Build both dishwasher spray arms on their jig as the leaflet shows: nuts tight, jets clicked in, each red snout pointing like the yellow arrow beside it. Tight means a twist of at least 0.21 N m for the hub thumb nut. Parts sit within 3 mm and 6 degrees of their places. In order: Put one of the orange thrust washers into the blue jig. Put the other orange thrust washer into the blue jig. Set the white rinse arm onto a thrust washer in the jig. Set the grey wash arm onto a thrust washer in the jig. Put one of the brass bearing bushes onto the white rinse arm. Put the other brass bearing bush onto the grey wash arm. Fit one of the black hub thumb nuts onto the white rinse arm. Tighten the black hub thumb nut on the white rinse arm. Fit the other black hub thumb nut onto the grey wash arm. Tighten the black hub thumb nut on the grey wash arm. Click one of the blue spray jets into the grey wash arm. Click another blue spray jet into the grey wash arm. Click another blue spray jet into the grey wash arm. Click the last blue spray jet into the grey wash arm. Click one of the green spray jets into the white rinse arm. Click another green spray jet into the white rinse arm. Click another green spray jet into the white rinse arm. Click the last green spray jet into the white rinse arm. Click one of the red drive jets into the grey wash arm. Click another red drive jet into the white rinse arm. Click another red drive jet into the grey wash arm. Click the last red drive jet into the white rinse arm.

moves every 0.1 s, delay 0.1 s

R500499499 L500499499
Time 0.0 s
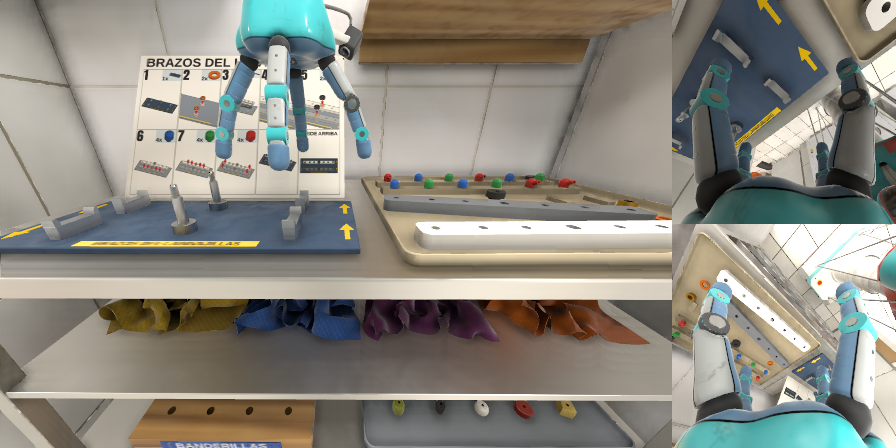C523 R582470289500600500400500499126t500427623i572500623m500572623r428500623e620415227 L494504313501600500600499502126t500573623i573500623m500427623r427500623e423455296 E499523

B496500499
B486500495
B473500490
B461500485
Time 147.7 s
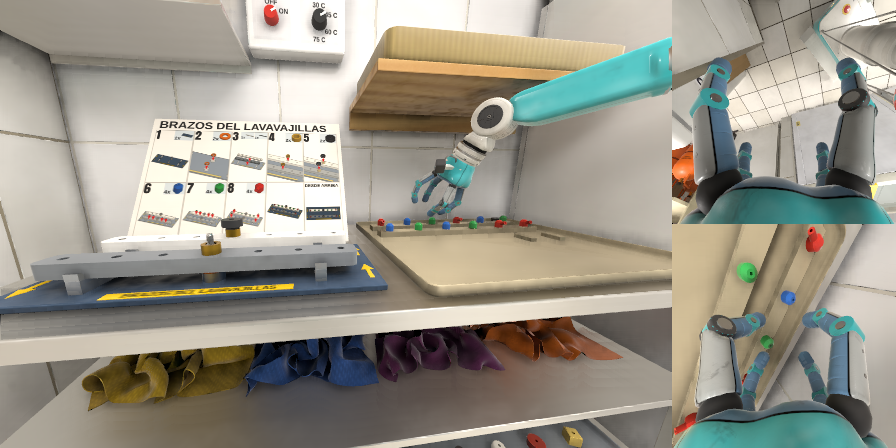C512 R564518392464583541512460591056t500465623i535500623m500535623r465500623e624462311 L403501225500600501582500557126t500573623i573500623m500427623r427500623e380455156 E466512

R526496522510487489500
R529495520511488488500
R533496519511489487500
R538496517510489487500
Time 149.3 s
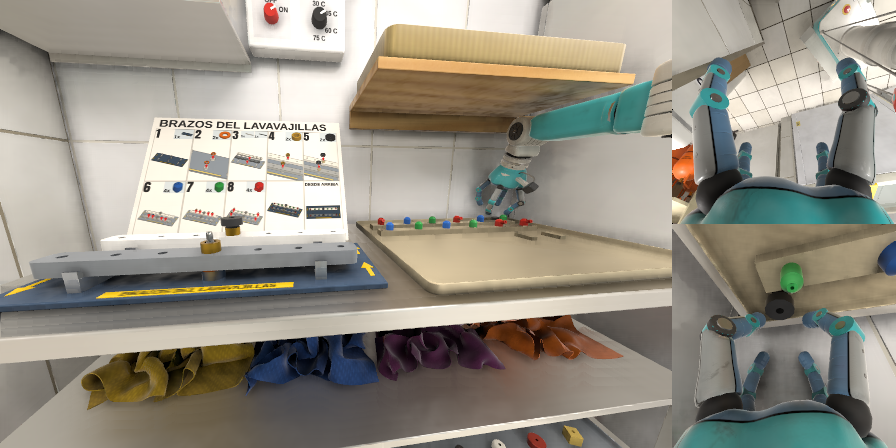C512 R622522416501591541433470568056t500465623i535500623m500535623r465500623e614475322 L403500225500600501582500557126t500573623i573500623m500427623r427500623e380455156 E466512

R501498499
hold
hold
R501501498500504501500
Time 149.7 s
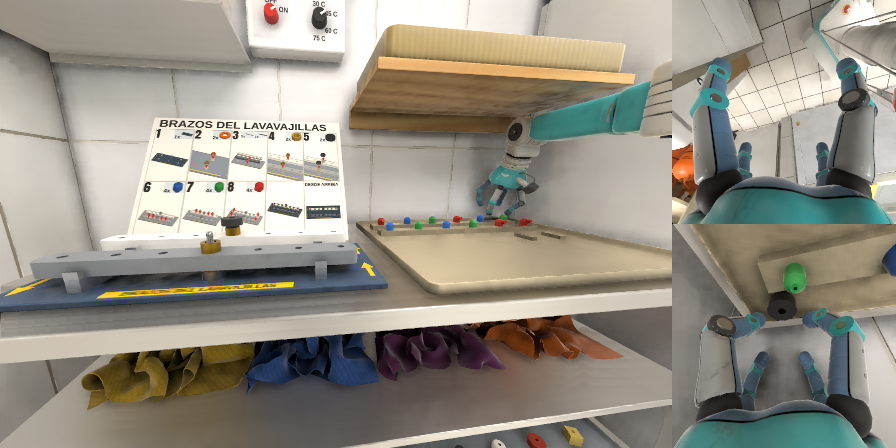C512 R622522416502591541433471568056t500465623i535500623m500535623r465500623e614475322 L403501225500600501582500557126t500573623i573500623m500427623r427500623e380455156 E466512

R503504497500508501500
R503508497500507500500
R501509499
R500505499
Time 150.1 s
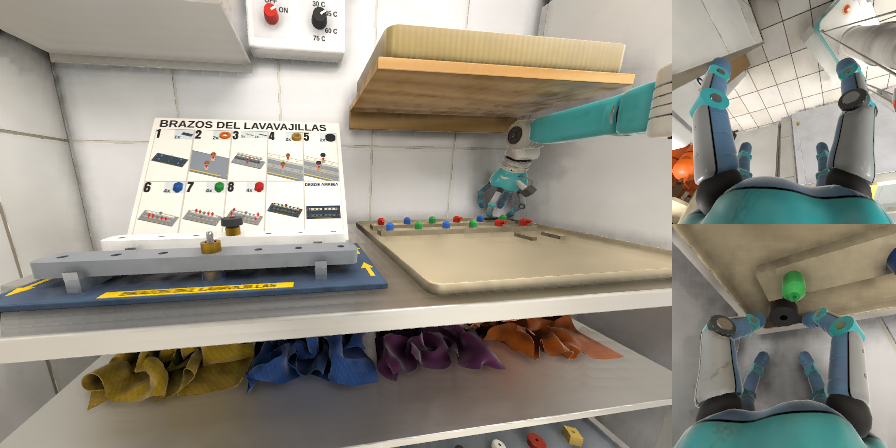C512 R623525416505591541439471574056t500465623i535500623m500535623r465500623e615476322 L403501225500600501582500557126t500573623i573500623m500427623r427500623e380455156 E466512

hold
R500498500
R500498500t500504500i496500500m500496500r504500500
Rt500511500i488500500m500488500r512500500
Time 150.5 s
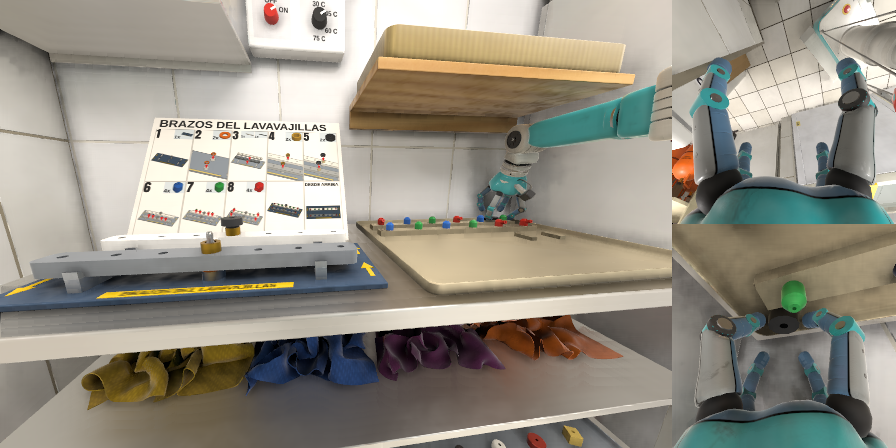C512 R623526416505591541439471574056t500465623i535500623m500535623r465500623e615476322 L403501225500600501583500557126t500573623i573500623m500427623r427500623e380455156 E466512

Rt500511500
Rt500503499i494500498m500494498r506500498
Rt500505497i491500496m500492496r507500496
Rt500509496i486500494m500489495r510500495
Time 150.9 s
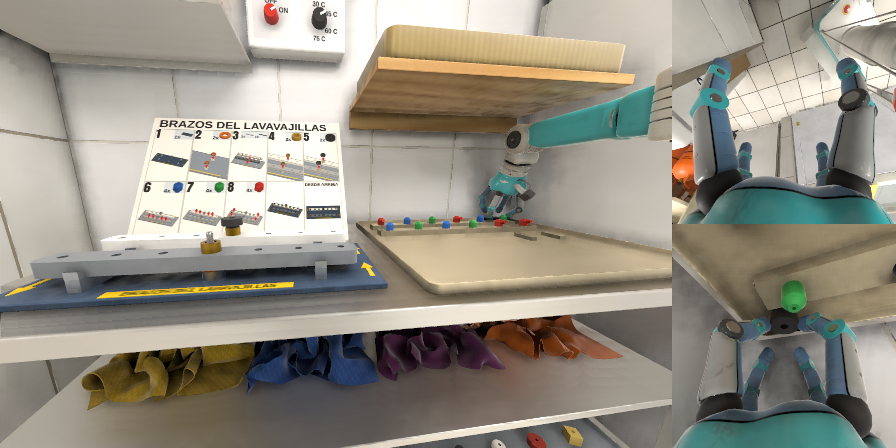C512 R623526416505591541439471574039t500472623i528500623m500524622r476500622e615476322 L403501225500600501583500557126t500573623i573500623m500427623r427500623e380455156 E466512

hold
Rt500511497i487500496m500493498r507500498
Rt500510497
Rr502500500
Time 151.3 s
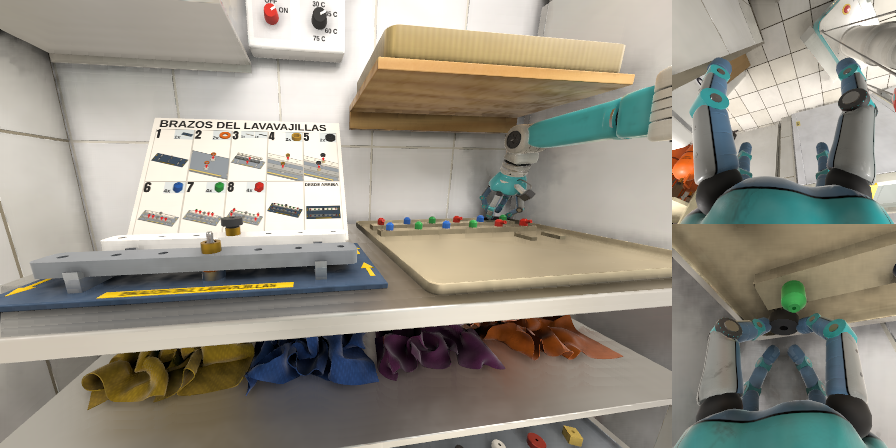C512 R623526416505591541439471574027t500473623i527500622m500514618r485500618e615476322 L403501225500600501582500557126t500573623i573500623m500427623r427500623e380455156 E466512

hold
hold
R500494500
R500490500
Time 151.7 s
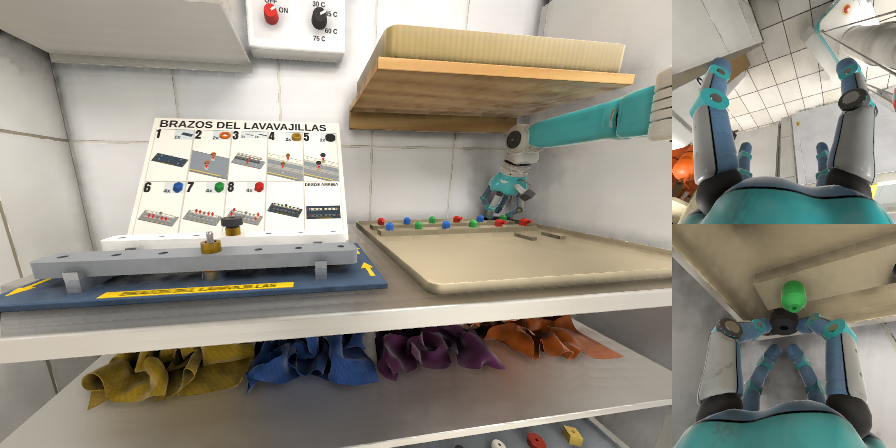C512 R623526415505591541439471574026t500473623i527500622m500513618r486500618e615476322 L403501225500600501582500557126t500573623i573500623m500427623r427500623e380455156 E466512

R500488500
R501490499
R501493499
hold
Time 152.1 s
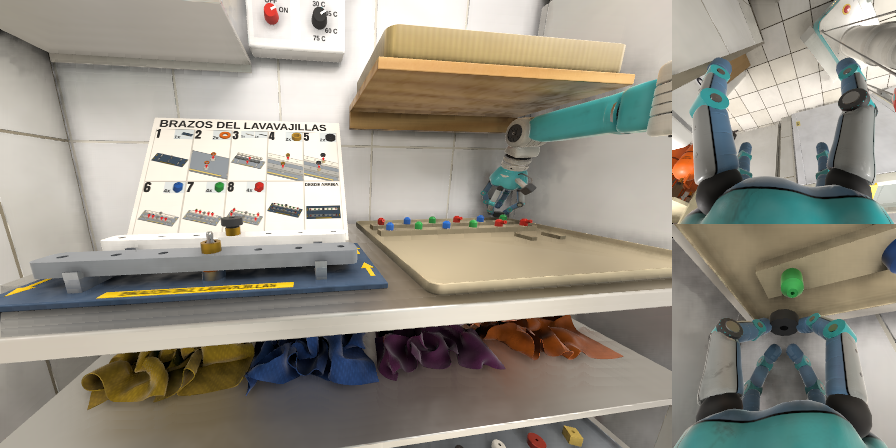C512 R623523416505591541439471574026t500473623i527500622m500513618r486500618e615475322 L403501225500600501582500557126t500573623i573500623m500427623r427500623e380455156 E466512

hold
hold
R499496499503497500500
R495493498507494500500
R484492496509489501500
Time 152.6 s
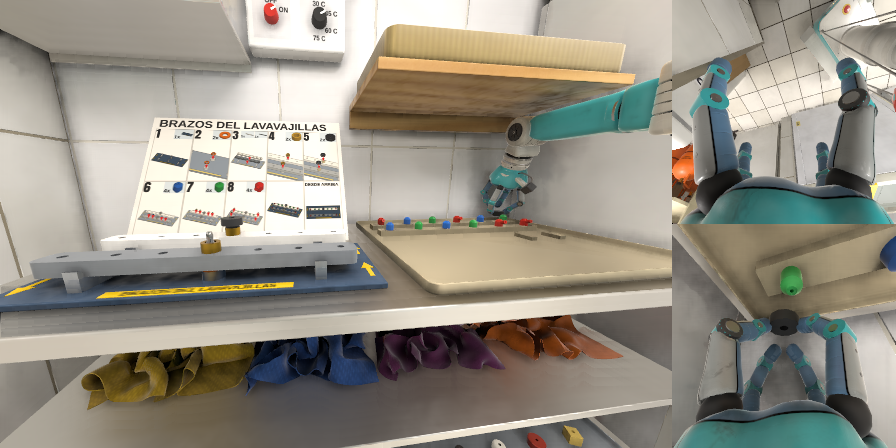C512 R622522416504590544437469571026t500474623i527500622m500513618r486500618e618473319 L403501225500600501583500557126t500573623i573500623m500427623r427500623e380455156 E466512

R472493495509484501500
R461494492508480501500
R453493490506477501500
R449493487505474499500
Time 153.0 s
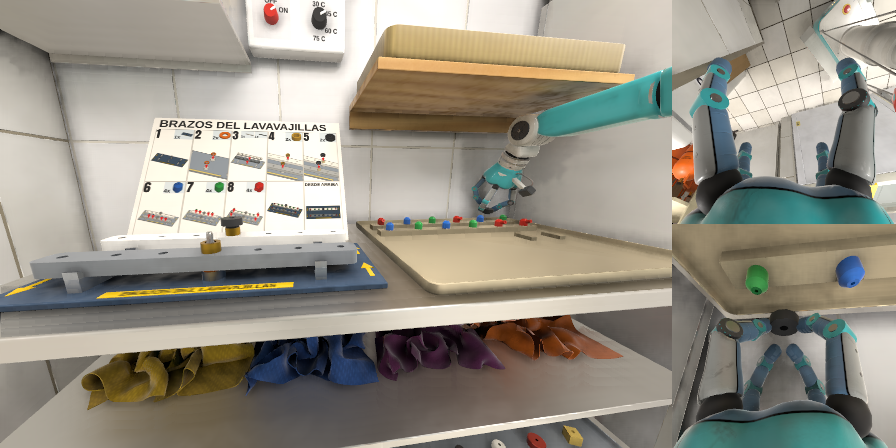C512 R611520414493584553424461552026t500474623i527500622m500513618r486500618e623468313 L403501225500600501582500557126t500573623i573500623m500427623r427500623e380455156 E466512

R450495485506473496500
R453496483507472492500
R457496481508472488500
R463497480509472486500
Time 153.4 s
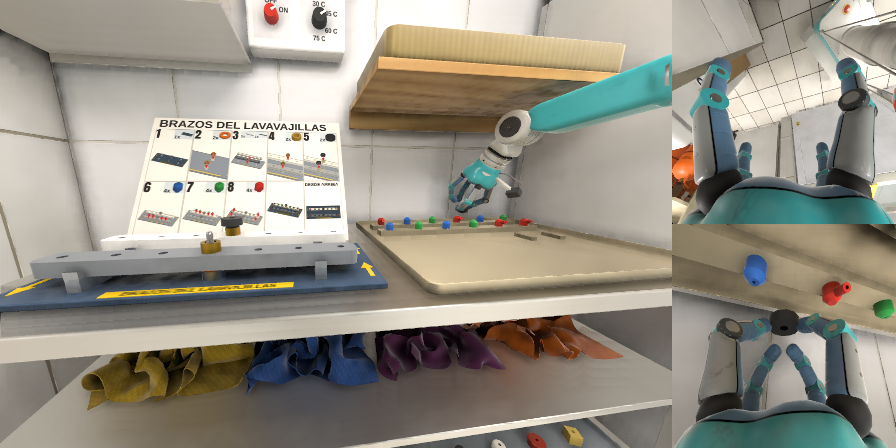C512 R587518407475580554407465509026t500474623i527500622m500513618r486500618e625463310 L403501225500600501582500557126t500573623i573500623m500427623r427500623e380455156 E466512

R467498480509472484500
R471498479509473482500
R473498478510473480500
R476499478510473479500
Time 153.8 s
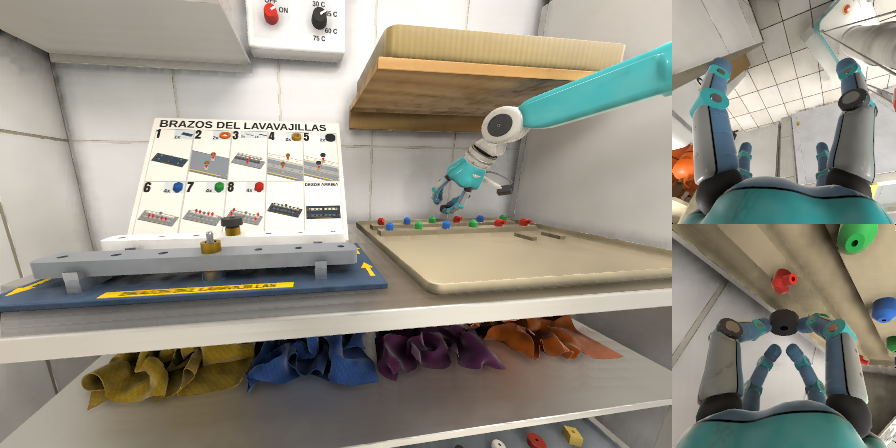C512 R572518398473580554407492465026t500474623i527500622m500513618r486500618e625459308 L403501225500600501583500557126t500573623i573500623m500427623r427500623e380455156 E466512

R478499477509473479500
R479499476509474478500
R480498475509474477500
R481498474507474476500
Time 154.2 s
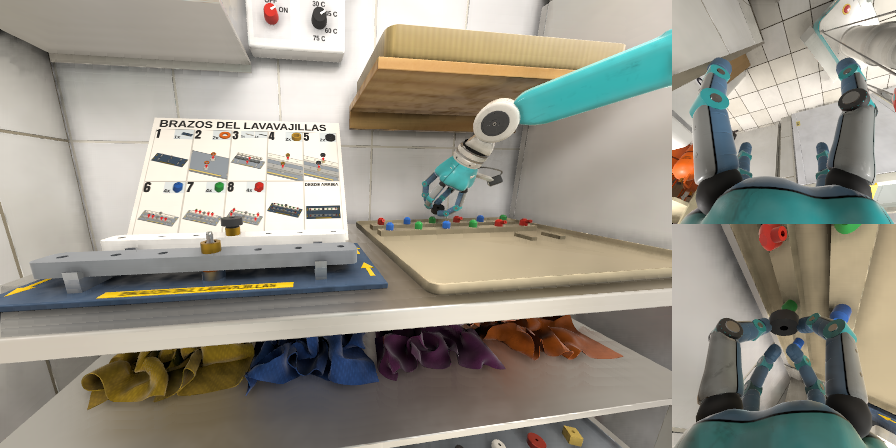C512 R563518388477580555431527432026t500474623i527500622m500513618r486500618e625458308 L403501225500600501583500557126t500573623i573500623m500427623r427500623e380455156 E466512

R482498473506475476500
R481498472506475476500i486499495
R481497470505475475500
R481497467503475474500e493514513
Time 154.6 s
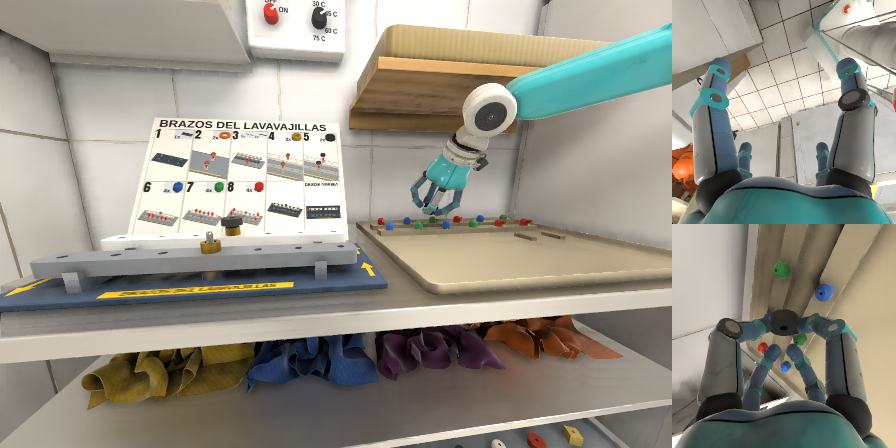C512 R554517376485582556477552418026t500474623i527500622m500513618r486500618e624461310 L403501225500600501583500557126t500573623i573500623m500427623r427500623e380455156 E466512

R480496466501475473500i486499495
R477494463499475473500i486499495
R476493460497476473500i486499495
R473491458495477473500i486499495
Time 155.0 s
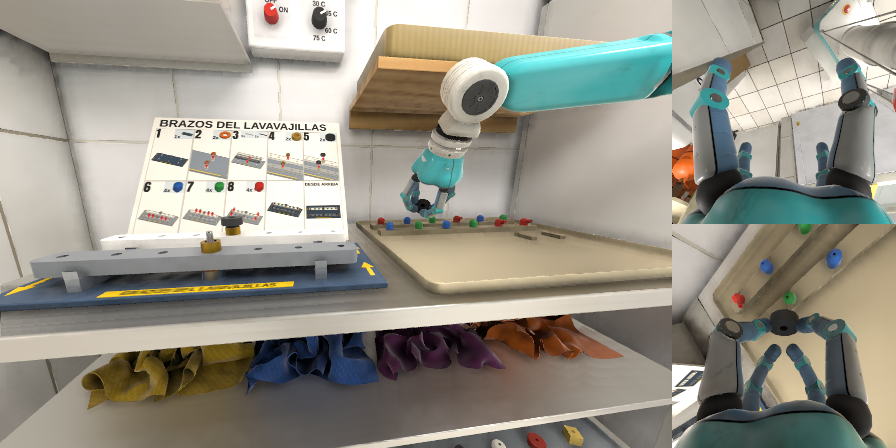C512 R546516362496584554524553419026t500474623i527500622m500513618r486500618e619468317 L403500225500600501582500557126t500573623i573500623m500427623r427500623e380455156 E466512

R470489457492479474500i486499495e446515538
R467487459488481476500i487499495e438498534 Le501497500
R465485463486483479500i487499495e436481526 Le501499500
R461482468484485482500i487499495e437472518
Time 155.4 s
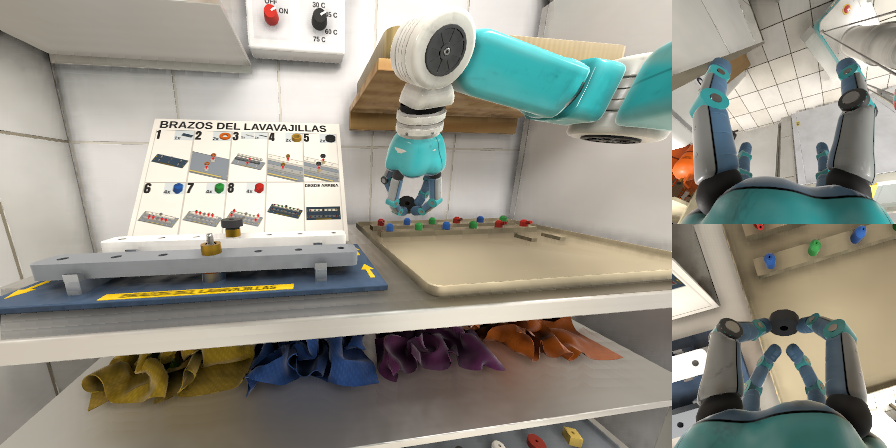C512 R534512344513588545566526429026t500474623i527500622m500513618r486500618e597475333 L403501225500600500582500557126t500573623i573500623m500427623r427500623e380455156 E466512

R458480473482487485500i487499495e439468510
R454480477479488488500i487499495e441468503
R451481482477489491500i487499495e445469497
R450483486476490493500i487499495e448474493
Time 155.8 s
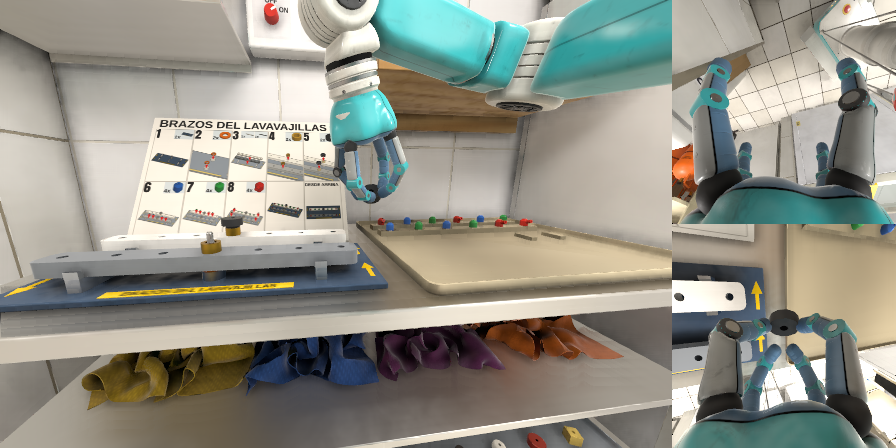C512 R513504330529593520583486446026t500474623i527500622m500513618r486500618e564458337 L403501225500600501582500557126t500573623i573500623m500427623r427500623e381454156 E466512

R450486489476490496500i487499495e451480490
R449490489475488500500i487498495e452486488
R450495489475487503500i487498495e455499489
R454502488477486505500i487498495
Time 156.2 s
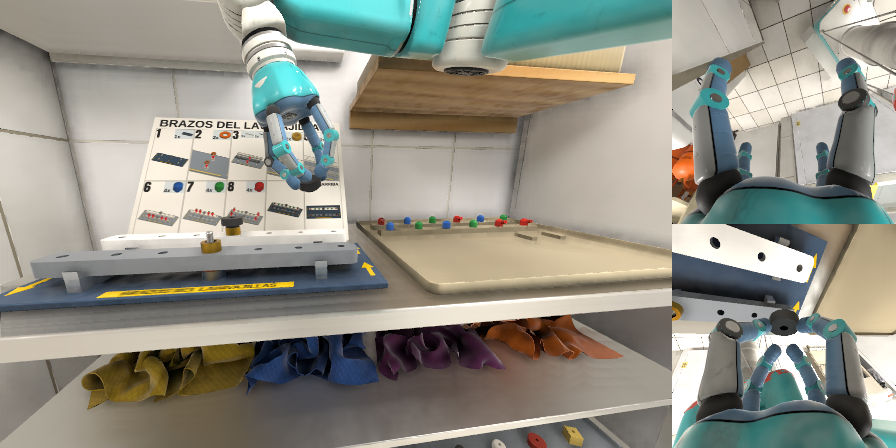C512 R490499324533594490589465470026t500474623i527500622m500513618r486500618e543452332 L403500225500600501583500557126t500573623i573500623m500427623r427500623e381454156 E466512

R463508488481486507500i487498495
R474509490486488508500i487498495
R485507492491492506500i487498496
R494503495496496503500i487498496
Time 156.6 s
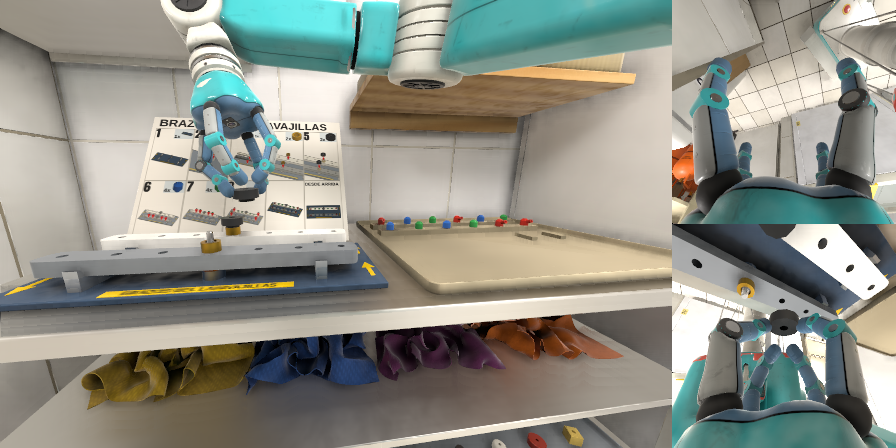C512 R476503319529591471595469497026t500474623i527500622m500513618r486500618e532460331 L403500225500600501583500556126t500573623i573500623m500427623r427500623e381454156 E466512

Ri487498495
R500498500i486498495
Ri486498495
Ri487498495
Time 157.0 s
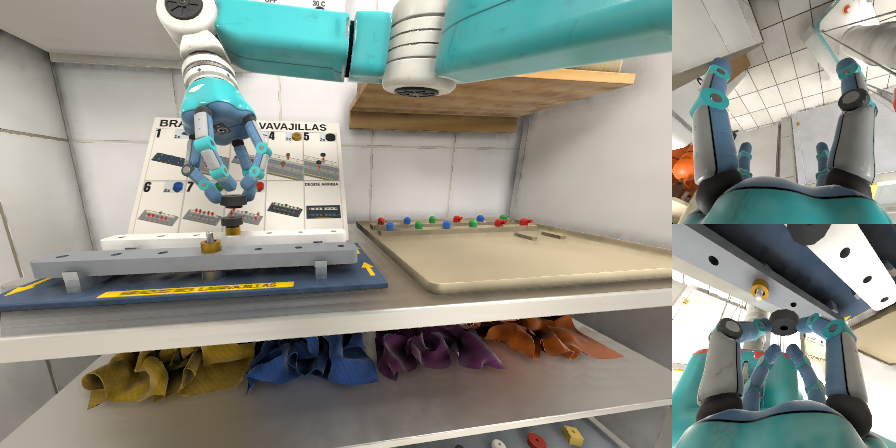C512 R474504319528591470596471499026t500474623i527500623m500513618r486500618e532461331 L403500225500600501583500556126t500573623i573500623m500427623r427500623e381454156 E466512

Ri487498495 B500500501
Ri487498495 B498500510
Ri487498495 B495500525
Ri487498495 L501498497 B494500535
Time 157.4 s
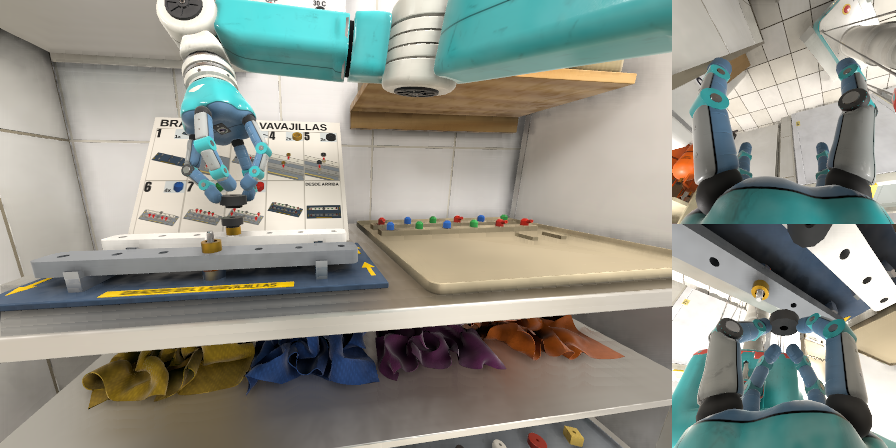C512 R474504319528591470596471499026t500474623i527500622m500513618r486500618e531460330 L403500225500600500583500556126t500573623i573500623m500427623r427500623e382454154 E466512

Ri487498495 B495502531
Ri487498495
Ri487498495 L500499502
Ri487498496
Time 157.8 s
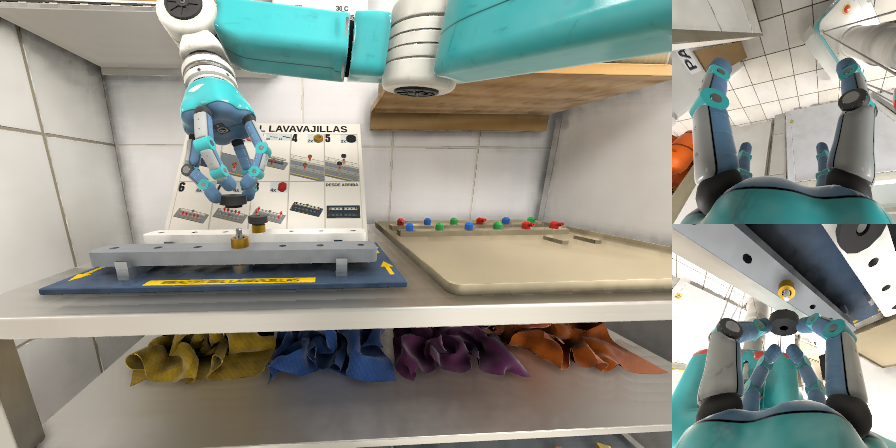C512 R474504319528591470596471499026t500474623i527500622m500513618r486500618e532461330 L403500225500600501583500556126t500573623i573500623m500427623r427500623e381454156 E466512

Ri487498496
Ri487498495
Ri486498495
Ri486498495
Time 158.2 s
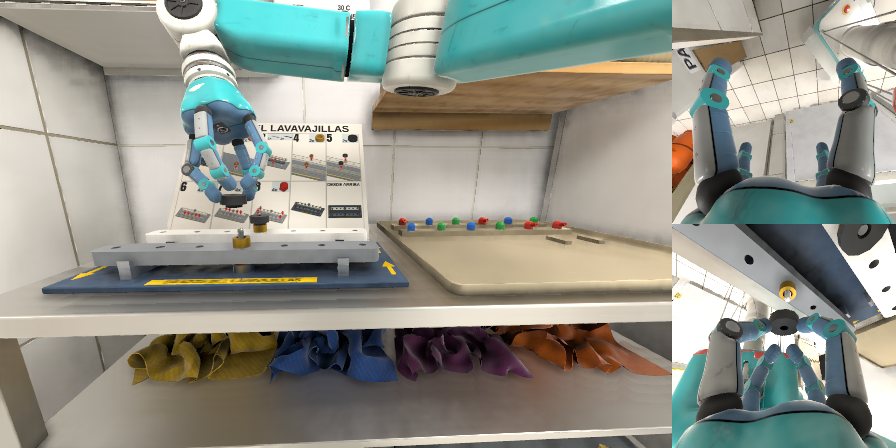C512 R474504319528591470596471499026t500474623i527500623m500513618r486500618e532461331 L403500225500600501582500557126t500573623i573500623m500427623r427500623e381454156 E466512

Ri487498495
Ri487498495
Ri487498495
R500499500500501500500i487498495 B500500500
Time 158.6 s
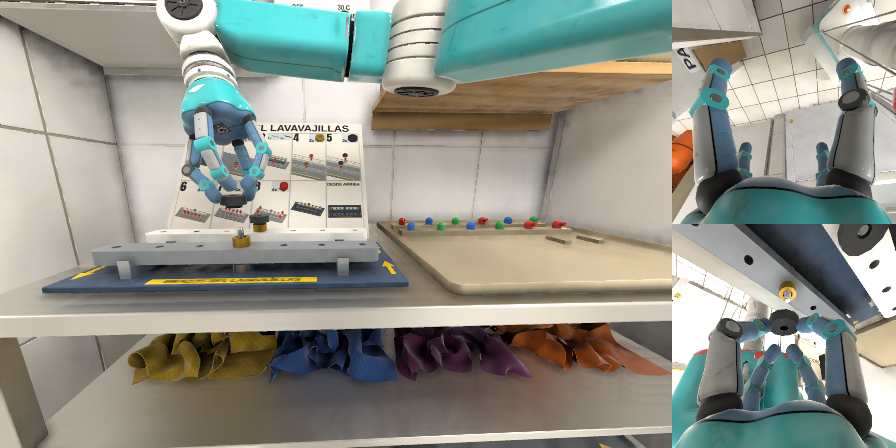C512 R474504319528591470596471499026t500474623i527500623m500513618r486500618e532461331 L403500225500600501583500557126t500573623i573500623m500427623r427500623e381454156 E466512

R501501500500504500500i487498495
R501504500500508500500i487498495
R500506501500512501500i487498495
R500507501500513501500i487498496 L500499500
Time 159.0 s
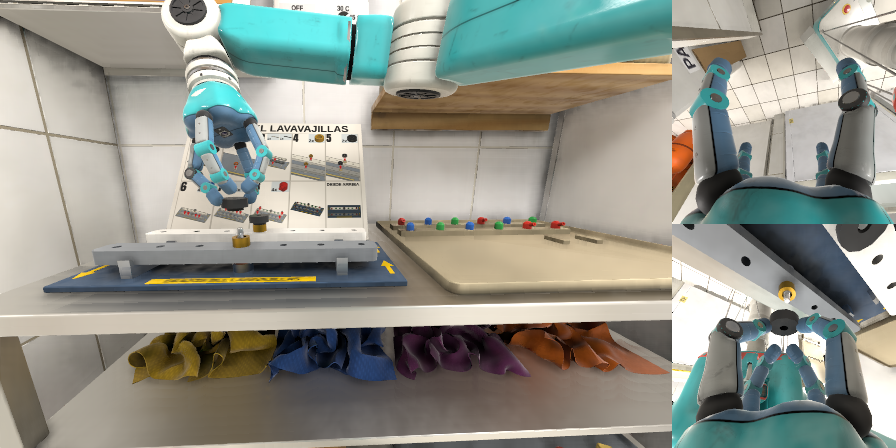C512 R474505319526591468595471493026t500474623i527500623m500513618r486500618e533461331 L403500225500600501583500557126t500573623i573500623m500427623r427500623e381454156 E466512

R501506500500512500500i487498496
R501505500499510500500i487498495
R500503500499506500500i487498495
Ri487498495
